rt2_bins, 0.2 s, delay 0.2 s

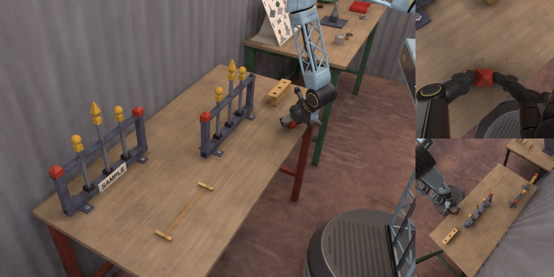R 470 -234 24, 28 -49 -82, -85 -52 2, 25, tips 0 -27 176, 30 117 163, 0 21 177, -30 115 165. Base. Camera 519 1135 964, 18 -77 -61, -97 -23 0

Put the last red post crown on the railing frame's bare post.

0 128 128 139 128 128 128 238 128 128 128 128 124 130 128 130 129 128 126 130 128 128 128
